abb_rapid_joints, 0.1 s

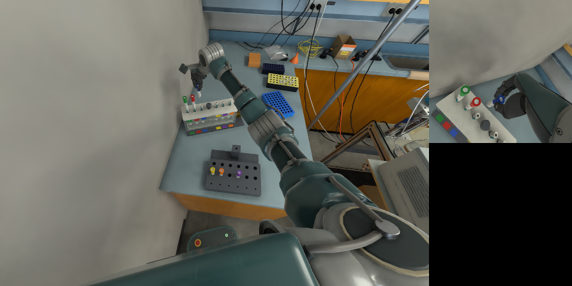R joints 57 13 -35 61 33 -69 7, 746 -78 246, 2 1 -100, 96 28 2, 7, tips 14 36 124, 24 56 125, 6 58 125, -10 43 56, -22 42 51. Torso joints 909. Base. Head -13 58. Camera 124 -17 736, 51 -11 -85, -22 -98 0
MoveAbsJ [57.5,13.2,-34.6,60.8,33.0,-68.8,7.0], vmax, fine, tool0;
g_MoveTo 6.6;
Set_thumb [14.5,35.7,124.0];
Set_index [23.9,56.4,124.9];
Set_middle [5.8,58.1,124.7];
Set_ring [-10.4,43.3,55.7];
Set_little [-22.0,41.9,51.0];
Set_torso [909.1];
Set_base [0.0,0.0,0.0];
Set_head [-12.6,58.0];

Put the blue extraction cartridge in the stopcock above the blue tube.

MoveAbsJ [54.2,15.2,-34.4,67.6,32.7,-71.3,9.3], vmax, fine, tool0;
g_MoveTo 0.0;
Set_thumb [15.6,43.5,121.8];
Set_index [23.0,52.8,123.6];
Set_middle [6.6,54.9,123.7];
Set_ring [-10.6,43.6,55.4];
Set_little [-21.6,41.9,51.2];
Set_base [0.1,0.1,0.0];
Set_head [-12.7,58.0];
